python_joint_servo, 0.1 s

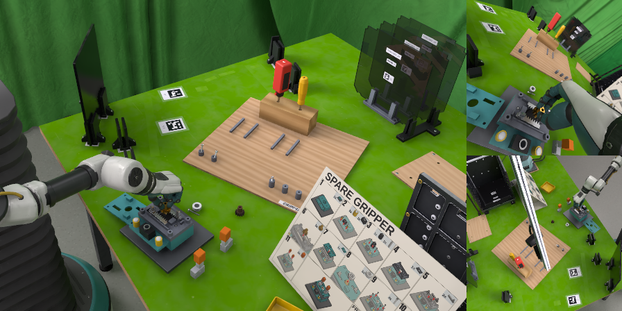R joints -30 57 112 36 -34 21, 355 -417 130, 5 2 -100, 99 11 6, 3, tips 15 38 124, 24 56 125, 6 55 125, -10 43 56, -22 42 51. Torso joints 454. Base. Camera -92 -1220 1088, 48 58 -66, 78 -62 3
arm.servo_j([-0.530, 0.993, 1.948, 0.624, -0.593, 0.367])
arm.gripper.move(0.003)
arm.move_thumb(0.015, 0.038, 0.124)
arm.move_index(0.024, 0.056, 0.125)
arm.move_middle(0.006, 0.055, 0.125)
arm.move_ring(-0.010, 0.043, 0.056)
arm.move_little(-0.022, 0.042, 0.051)
torso.move(0.454)
base.move(0.000, 0.000, 0.000)

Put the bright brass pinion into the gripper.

arm.servo_j([-0.528, 0.971, 1.945, 0.609, -0.592, 0.354])
arm.gripper.move(0.000)
arm.move_thumb(0.017, 0.052, 0.118)
arm.move_index(0.022, 0.047, 0.122)
arm.move_middle(0.006, 0.048, 0.121)
arm.move_ring(-0.011, 0.044, 0.055)
